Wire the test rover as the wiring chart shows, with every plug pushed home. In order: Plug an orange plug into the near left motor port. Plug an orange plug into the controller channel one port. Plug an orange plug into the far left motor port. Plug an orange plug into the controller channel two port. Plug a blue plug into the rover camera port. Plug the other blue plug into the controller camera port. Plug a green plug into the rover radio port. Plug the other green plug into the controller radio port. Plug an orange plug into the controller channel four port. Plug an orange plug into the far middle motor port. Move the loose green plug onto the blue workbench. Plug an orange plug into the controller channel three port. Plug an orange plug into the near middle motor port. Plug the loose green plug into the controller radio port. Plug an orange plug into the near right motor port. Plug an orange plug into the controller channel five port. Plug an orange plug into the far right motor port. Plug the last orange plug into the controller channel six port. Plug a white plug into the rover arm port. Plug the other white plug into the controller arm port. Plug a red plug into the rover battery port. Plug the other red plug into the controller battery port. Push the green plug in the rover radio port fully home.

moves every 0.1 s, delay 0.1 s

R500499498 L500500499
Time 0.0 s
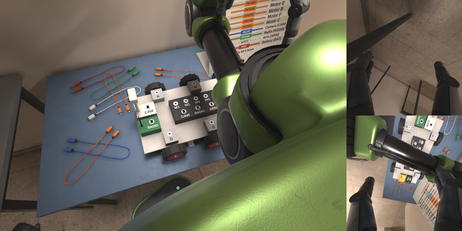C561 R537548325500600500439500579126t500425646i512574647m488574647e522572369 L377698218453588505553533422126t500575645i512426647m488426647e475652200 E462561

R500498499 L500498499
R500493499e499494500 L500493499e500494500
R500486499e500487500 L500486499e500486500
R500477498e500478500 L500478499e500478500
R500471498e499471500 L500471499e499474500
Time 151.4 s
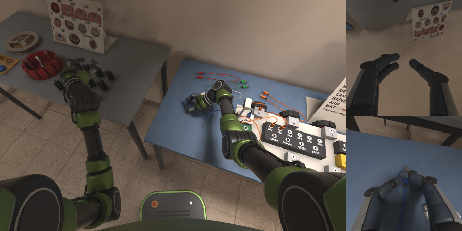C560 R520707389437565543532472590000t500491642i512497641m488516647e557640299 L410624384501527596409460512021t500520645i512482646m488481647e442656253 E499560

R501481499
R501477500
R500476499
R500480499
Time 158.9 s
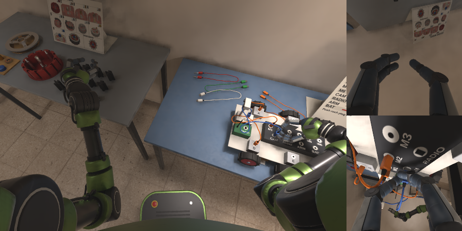C560 R623678328437575517502523403000t500490643i512495642m488515647e583651261 L410624385501527596409460512021t500520645i512482646m488481647e441656254 E499560

R499508499
R499509499
hold
hold
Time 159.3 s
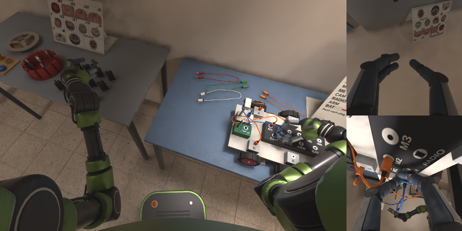C560 R623678328436575517502524403000t500490643i512495642m488515647e583651262 L410624385501527596409460512021t500520645i512482646m488481647e442656254 E499560

hold
R498506499
hold
hold
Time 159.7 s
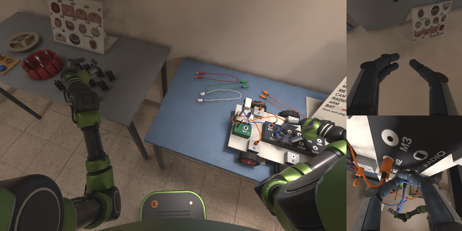C560 R623679328437575517502523403000t500490643i512495642m488515647e583651262 L410624385501527596409460512021t500520645i512482646m488481647e442656254 E499560

hold
hold
R498506499
R498507499
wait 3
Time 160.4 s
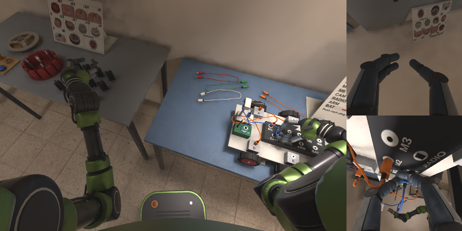C560 R623679328437575517502523403000t500490643i512495642m488515647e583651262 L410624385501527596409460512021t500520645i512482646m488481647e442656254 E499560

R498500499
R498496499t500521489m500476490
R498495499t500514493i500500498m500482493
Rt500500499i500514503m500495497
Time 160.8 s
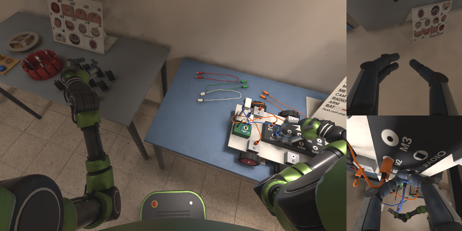C560 R622679328437576517502523403000t500490643i512495642m488516647e582651261 L410624385501527596409460512021t500520645i512482646m488481647e441656254 E499560

Rt500490502i500524505m500503499
Rt500488503i500522505m500504499
Rt500488503i500521505m500504500
Rt500494502i500509502
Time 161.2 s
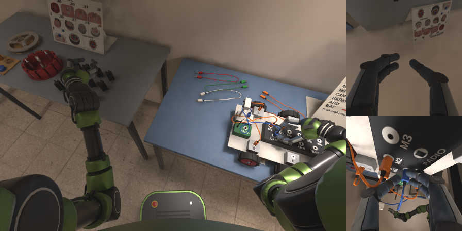C560 R622678328437575517502523403019t500481645i512515646m488519646e582651261 L410624385501527596409460512021t500520645i512482646m488481647e441656254 E499560

Rt500499500m500501500
R501499499
R502496499i500499500
R504491498
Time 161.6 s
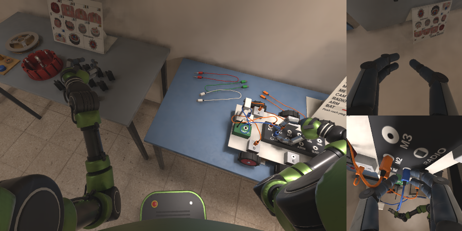C560 R622678328436575517502523403025t500478645i512521647m488520646e582651261 L410624385501527596409460512021t500520645i512482646m488481647e441656254 E499560

R507482498
R510472497
R515458495
R518446495501500499500
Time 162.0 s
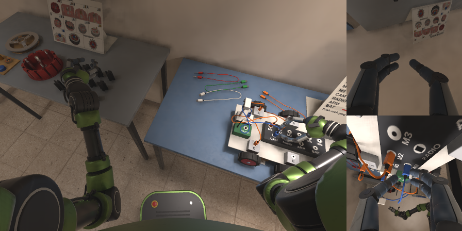C560 R625672328436575517502523403025t500478645i512520647m488520646e584650262 L410624385501527596409460512021t500520645i512482646m488481647e441656254 E499560

R514435503504498494500
R507429515508495488500
R497432529513491481500
R490440539517489476500
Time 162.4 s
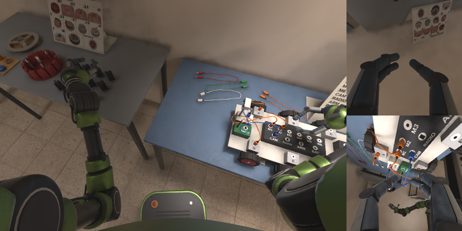C560 R629652330442579519506528404025t500478645i512520647m488520646e591647265 L410624385501527596409460512021t500520645i512482646m488481647e441656254 E499560

R486446546520488473500
R485448550520488472500
R484450550518490476500
R484452549514492481500
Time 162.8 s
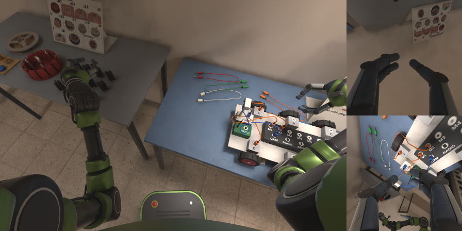C560 R626633347467589531532542415025t500478645i512520647m488520646e594643274 L410624385501527596409460512021t500520645i512482646m488481647e441656254 E499560

R486460541510494487500
R489468532506496492500
R493480519
hold
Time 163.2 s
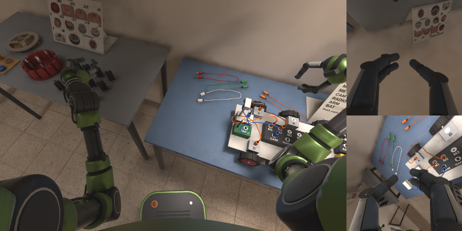C560 R623623358475590537541544420025t500478645i512520647m488520646e595640281 L410624385501527596409460512021t500520645i512482646m488481647e441656254 E499560

hold
R499498499
hold
hold
B502498498
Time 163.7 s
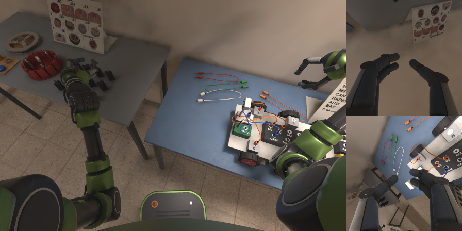C560 R622621360476589538541545421025t500478645i512520647m488520646e596638283 L410624385501527596409460512021t500520645i512482646m488481647e441656254 E499560

B508493492
B516485484
B525476475
B533468468
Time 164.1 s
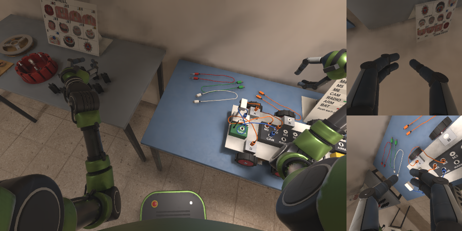C560 R623620361476589538542545421025t500478645i512520647m488520646e596638284 L411624385501526596409460512021t500520645i512482646m488481647e442656254 E499560

B540461461
B545456456
B548452452
R501499497501500500500 B549451451
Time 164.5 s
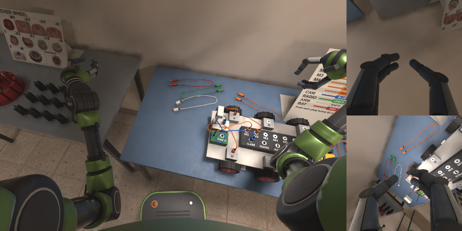C560 R622621360476589538541545421025t500478645i512520647m488520646e596638283 L410624385501527596409460512021t500520645i512482646m488481647e442656254 E499560

B549451451
R500499497 B548453452
B545455455
B540460460
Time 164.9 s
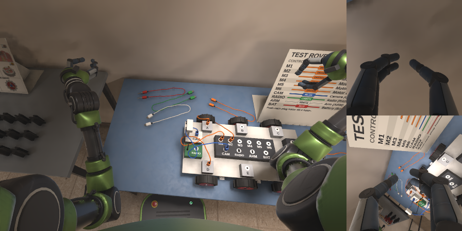C560 R622621359476589538541545421025t500478645i512520647m488520646e595639282 L410624384500527596409460512021t500520645i512482646m488481647e441656253 E499560

B534467466
B527475473
B518483482
B509491491
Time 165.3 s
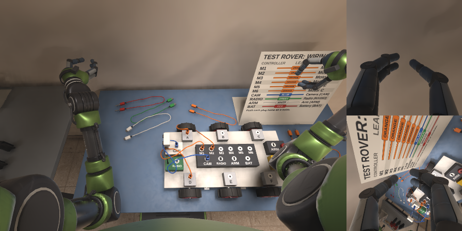C560 R621621359475589538541545421025t500478645i512520647m488520646e593639281 L409624384500527596409459512021t500520645i512482646m488481647e439656251 E498560

hold
hold
hold
hold
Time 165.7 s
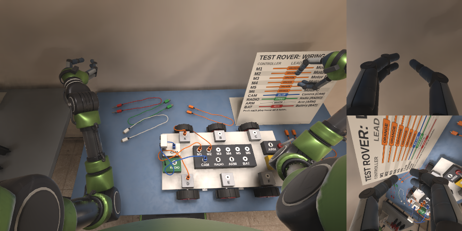C560 R622620359476589539542545421025t500478645i512520647m488520646e596639283 L410624384500527596409460512021t500520645i512482646m488481647e441656254 E499560

hold
hold
hold
hold
